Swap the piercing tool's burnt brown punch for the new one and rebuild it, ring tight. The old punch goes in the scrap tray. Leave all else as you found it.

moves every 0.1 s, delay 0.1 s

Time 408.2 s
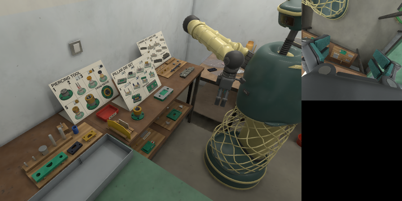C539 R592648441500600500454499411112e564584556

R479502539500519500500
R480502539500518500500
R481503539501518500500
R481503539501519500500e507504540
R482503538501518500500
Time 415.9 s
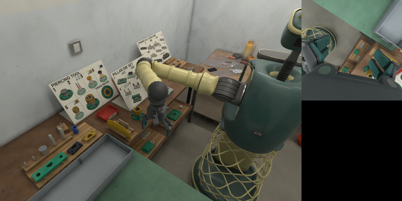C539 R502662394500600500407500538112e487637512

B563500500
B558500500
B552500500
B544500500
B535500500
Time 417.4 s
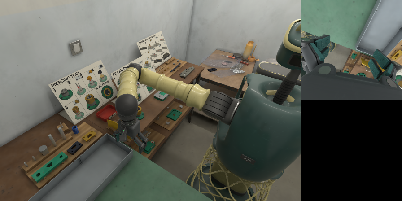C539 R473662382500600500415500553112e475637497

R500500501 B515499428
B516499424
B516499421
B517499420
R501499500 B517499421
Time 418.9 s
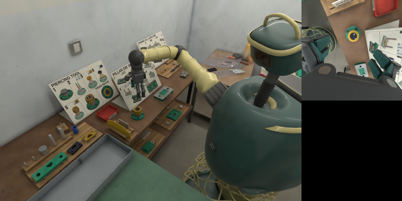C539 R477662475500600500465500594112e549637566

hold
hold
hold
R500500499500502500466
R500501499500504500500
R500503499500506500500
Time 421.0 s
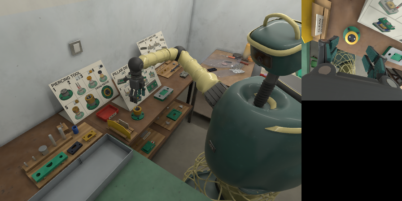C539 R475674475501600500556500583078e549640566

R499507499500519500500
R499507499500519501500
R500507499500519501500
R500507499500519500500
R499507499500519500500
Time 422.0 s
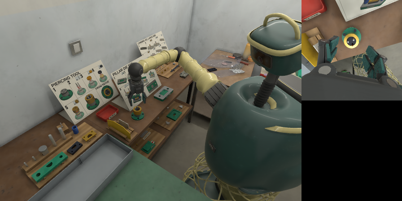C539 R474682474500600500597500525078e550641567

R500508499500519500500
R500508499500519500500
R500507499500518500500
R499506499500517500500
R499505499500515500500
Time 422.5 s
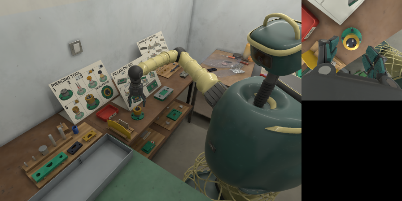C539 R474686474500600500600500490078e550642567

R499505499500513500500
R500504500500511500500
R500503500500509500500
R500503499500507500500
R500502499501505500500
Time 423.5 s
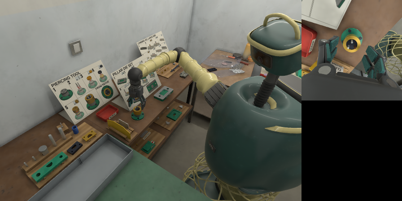C539 R474689474500600500595500468078e550642567

R501506500
R501510501
R500513501
R500514501
R501514501
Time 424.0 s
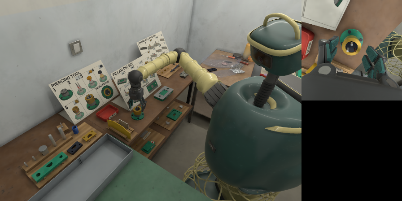C539 R474695475501600500595499468078e551643567

R501514500
R500514499
R500511500
R501508500
R501504500
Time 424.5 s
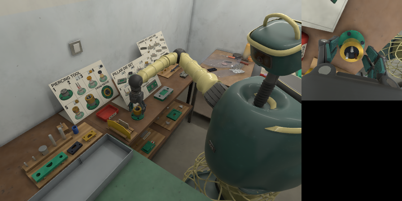C539 R474701475501600500595499468078e551645567

hold
hold
R500500499500500500460
R500500499500500500460
R500499499500500500460
R500499500500500500460
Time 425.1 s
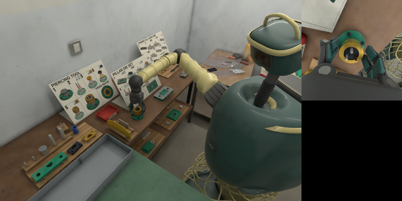C539 R474702475500600500595500468056e551645567

R501500499500500500490
R501500499500500500490
R501500499500500500490
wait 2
R501500499500498500500
R501500499500495500500
R501499499500491500500
R501499499500488500500
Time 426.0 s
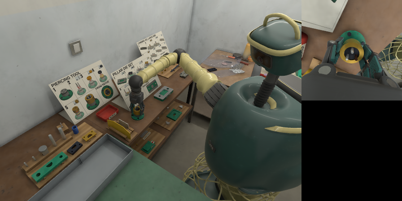C539 R474702475500600500596500472055e551645567

R501499499500486500500
R501499499500484500500
R501499499500482500500
R501499499500481500500
R501499499500481500500
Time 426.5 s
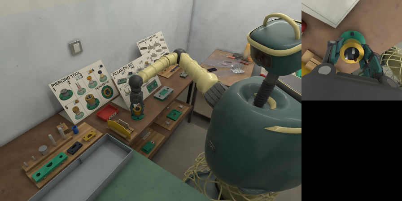C539 R474702475500600500600500495055e551645567

R501499499500481500500
R501499499500481500500
R501499499500481500500
R501499499500481500500
R501499499500481500500
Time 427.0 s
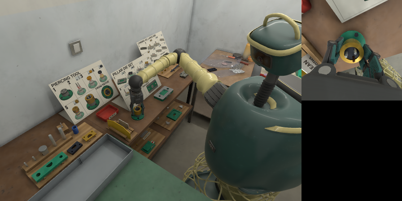C539 R474702475500600500596500529055e551645567

R501499499500482500500
R501499499500482500500
R501499499500482500500
R501499499500481500500
R501499499500481500500
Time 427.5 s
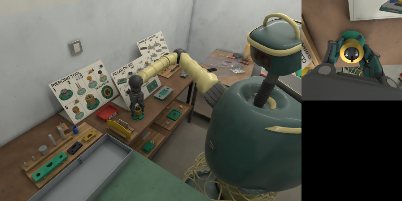C539 R474702475500600500581500559055e551645567

R501499500500482500500
R501499499500482500500
R501499499500481500500
R501499499500481500500
R501499499500482500500
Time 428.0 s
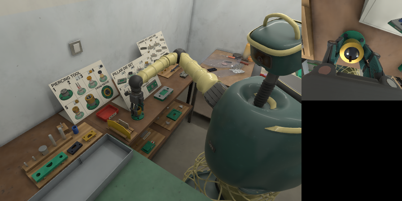C539 R474702475500600500556500583055e551644567

R501499499500482500500
R501499499500482500500
R501499499500481500500
R501499499500481500500
R501499499500482500500
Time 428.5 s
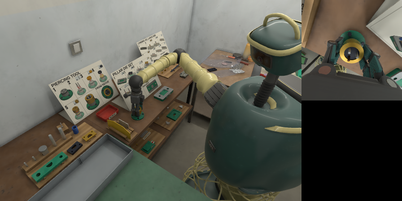C539 R474702475500600500525500597055e551645567

R501499499500482500500
R501499499500481500500
R501499499500481500500
R501499499500482500500
R501499499500482499500
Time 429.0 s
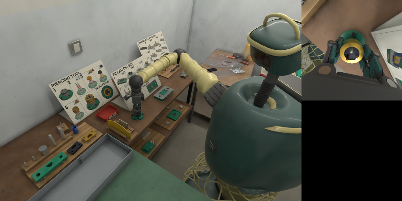C539 R474702475500600500488500599055e551645567

R501499499500482499500
R501499499500481500500
R501499499499481500500
R501499499499482500500
R501499499500482500500
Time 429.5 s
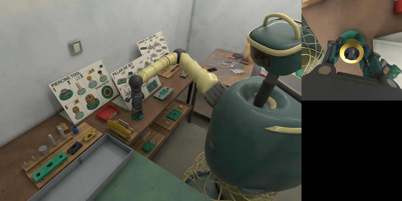C539 R474702475500600500458500591055e551645567

R501499499500482500500
R501499499500483500500
R501499499500484500500
R501499499500486500500
R501499499500488500500
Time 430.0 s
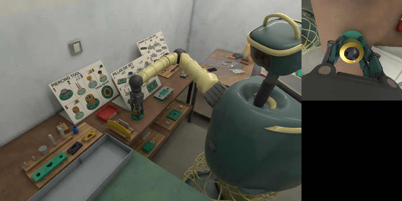C539 R474702475500600500432500573055e551645567

R501499499500491500500
R501499499500494500500
R501499499500496500500
hold
hold
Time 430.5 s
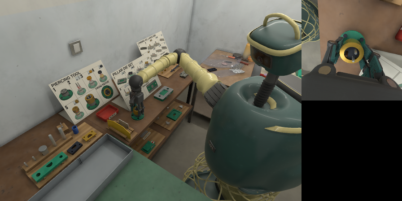C539 R474702475500600500422500562055e551645567

R501499499500498500500
R501499499500496500500
R501499499500493500500
R501499499500490500500
R501499499500487500500
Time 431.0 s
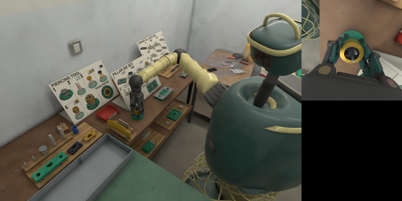C539 R474702475500600500417500556055e551645567

R501499499500485500500
R501499499500483500500
R501499499500482500500
R501498499500482500500
R501498499500482500500
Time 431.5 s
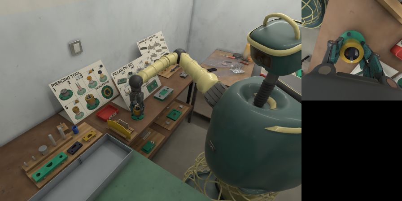C539 R474702475500600500404500529055e551645567

R501498499500481500500
R501498499500481500500
R501498499500482500500
R501498499500482500500
R501498499500482500500
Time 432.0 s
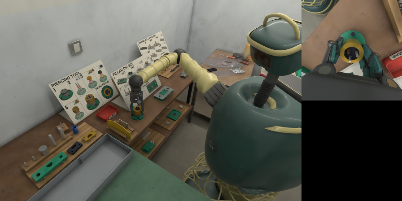C539 R474702475500600500400500499055e551645567

R501498499500482500500
R501498499500481500500
R501498499500481500500
R501498499500482500500
R501498499500482500500
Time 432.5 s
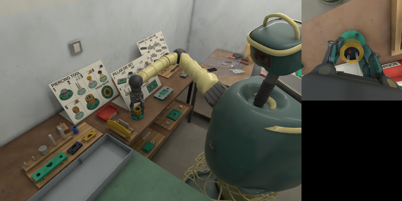C539 R474702475500600500408500462055e551645567

R501498499500482500500
R501498499500482500500
R501497499500481500500
R501497499500481500500
R501497499500482500500
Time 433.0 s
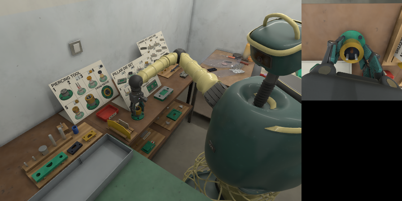C539 R474702475500600500423500436055e551645567

R501497499500482500500
R501497499500482500500
R501497499500481500500
R501497499500481500500
R501497499500482500500
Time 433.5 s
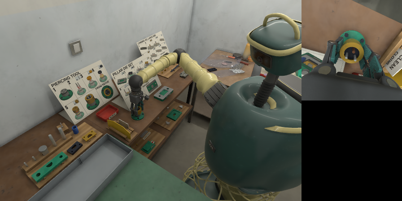C539 R474702475500600500449500414055e551645567

R501497499500482500500
R501497499500482500500
R501497499500482500500
R501496499500482500500
R501496499500481500500
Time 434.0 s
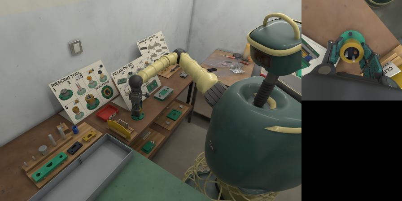C539 R474702475500600500480500402055e551644567

R501496499500481500500
R501496499500482500500
R501496499500482500500
R501496499500482500500
R501496499500482500500
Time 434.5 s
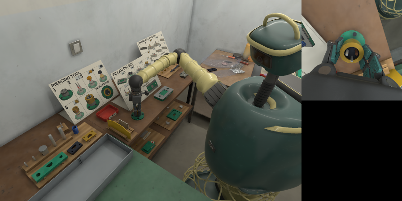C539 R474702475500600500515500401055e551644567

R501496499500482500500
R501496499500484500500
R501496499500486500500
R501496499500488500500
R501496499500491500500
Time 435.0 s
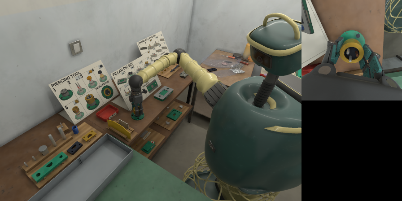C539 R474701475500600500544500410055e551644567

R501496499500494500500
hold
hold
R501497499500500500519
R501498499
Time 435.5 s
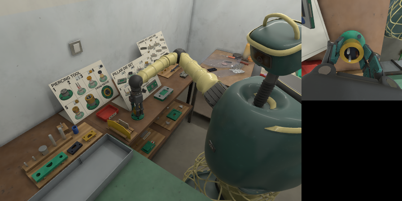C539 R474701475500600500552500415055e551644567

hold
R500501500500501500500
R500501500500506500500
R500500500500513500500
R500499499500521500500
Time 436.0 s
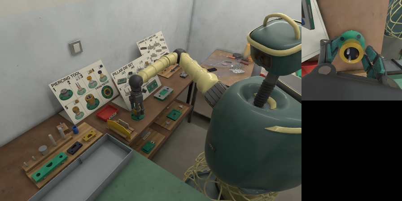C539 R474701475500600500547500412074e551645567

R500499499500528500500
R501499499500536500500
R501499500500543500500
R500499500500547500500
R500500499500549500500
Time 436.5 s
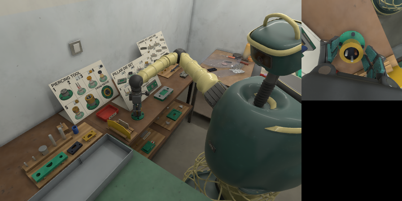C539 R474701475500600500493500400074e551645567

R500500499500551500500
R500499499500551500500
R500499500500551500500
R501500500500551499500
R501500500500551500500
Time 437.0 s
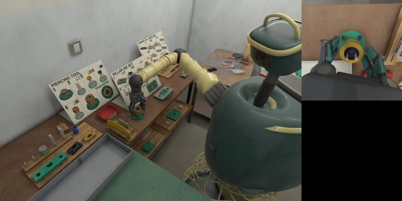C539 R474701475500600500415500447074e551644567

R500499499500551500500
R500499499500551500500
R500500499500551500500
R500500499500551500500
R500499500500551500500
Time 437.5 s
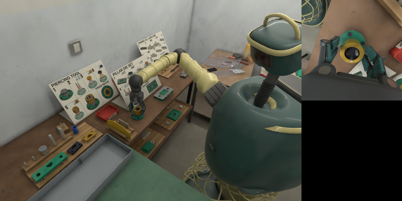C539 R474701475500600500408500540074e551644567

R500499500500551500500
R501500499500551500500
R501500499500551500500
R500500499500551500500
R500499500500551500500
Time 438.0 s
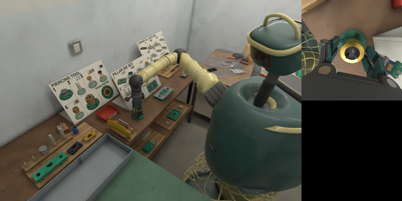C539 R474701475500600500480500598074e551645567

R500499500500550500500
R501500500500551500500
R500500499500551499500
R500499499500551499500
R500499499501551500500
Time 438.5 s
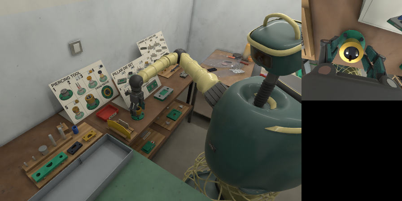C539 R474701475500600499575500566074e551644567

R501500500501549500500
R501500500500545500500
R500499500500539500500
R500499499500532500500
R500500499500524500500
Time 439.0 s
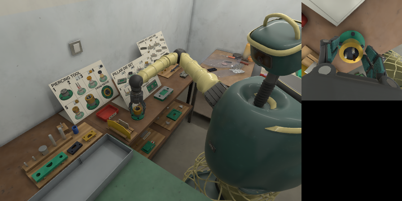C539 R474701475500600500599500489074e551645567

R500500499500517500500
R500499500500509500500
hold
hold
R501500499500500500460
